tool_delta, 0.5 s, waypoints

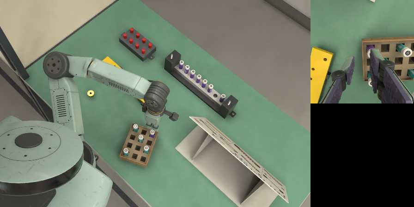R 40 1247 513, 0 100 1, -37 1 -93, 25. Base. Camera 1367, 3 90 43, 100 -3 0

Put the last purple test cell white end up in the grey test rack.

R499520516499500499500 B500500500
